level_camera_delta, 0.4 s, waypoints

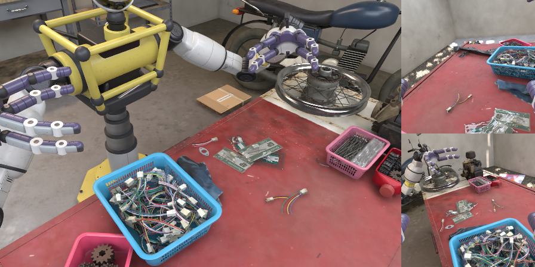R -324 443 679, 93 7 37, 36 13 -93, 202, tips 29 -117 235, 29 116 235, -29 116 235, -29 -116 235. L 319 501 1113, -31 7 -95, -92 22 31, 202, tips 29 117 235, 29 -117 234, -29 -117 234, -29 117 234. Camera 1500, 1 61 79, 100 -2 0

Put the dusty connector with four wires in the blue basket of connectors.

R501407499500501500500 L501408500500500499500
